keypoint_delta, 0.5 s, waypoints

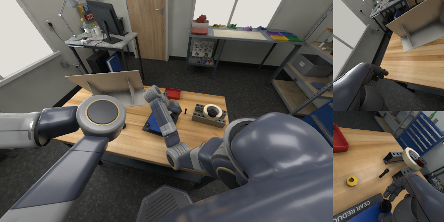R 39 571 455, 0 100 0, 97 0 26, 32, tips 15 23 124, 24 70 125, 6 70 125, -10 40 66, -21 39 60. L -454 317 163, 0 100 0, 50 0 -86, 96, tips 15 12 123, 21 -106 124, 4 -106 125, -13 -107 122, -28 -104 102. Base. Head -30 50. Camera 1437, 0 76 65, 100 0 0

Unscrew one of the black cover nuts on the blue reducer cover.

R500500500510500503489500497t500501500i500490500m500491500r500500500l501500500 L500500500 B500500500
